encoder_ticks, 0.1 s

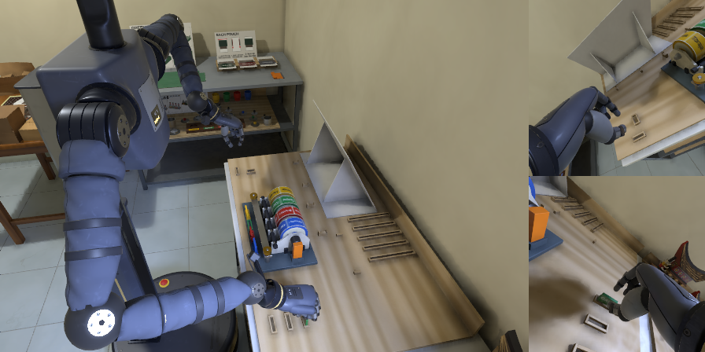R joints 0 51 -34 97 6 -27 48, 486 -314 62, 22 3 -98, 97 13 22, 12, tips 15 28 124, 15 66 125, 7 44 74, -10 40 66, -21 39 60. L joints -33 90 -31 140 -18 -57 107, 299 331 175, 9 2 -100, -99 -13 -9, 9, tips 15 -30 124, 15 -64 126, 6 -44 74, -10 -40 66, -22 -39 60. Torso joints 847. Base. Camera 358 -786 891, 4 78 -62, 100 -5 -1
2048,2623,1666,3157,2117,1739,2590,12,15,28,124,15,66,125,7,44,74,-10,40,66,-21,39,60,1678,3074,1701,3646,1843,1398,3266,9,15,-30,124,15,-64,126,6,-44,74,-10,-40,66,-22,-39,60,847,0,0,2048

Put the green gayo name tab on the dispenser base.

2048,2616,1664,3146,2113,1746,2589,12,15,27,124,14,66,125,7,44,74,-10,40,66,-21,39,60,1678,3074,1701,3645,1843,1398,3266,9,15,-30,124,15,-63,125,6,-44,75,-10,-40,66,-21,-39,60,847,0,0,2048
